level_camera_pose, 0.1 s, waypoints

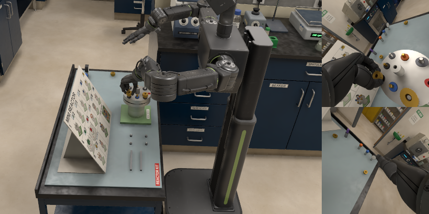R -41 938 1904, 0 100 1, -100 0 -5, 24, tips 46 87 62, 23 120 82, 4 126 89, -15 122 82, -33 103 72. L -67 973 1496, 0 100 0, 89 0 -46, 18, tips 13 -22 105, 21 -51 105, 5 -54 105, -9 -36 47, -18 -35 43. Base. Camera 1146, 5 57 82, 100 -8 0
R490734726500600501400500495024t500500500i500500500m500500500r500500500l500500500 L483743624500600500589500454018t500500500i500500500m500500500r500500500l500500500 B500500500

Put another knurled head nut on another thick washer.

R490734726500600501400500495023m500502497l500499500 L484744623501600499551499414003t503481494i498510497m500508496r501501500l501501501
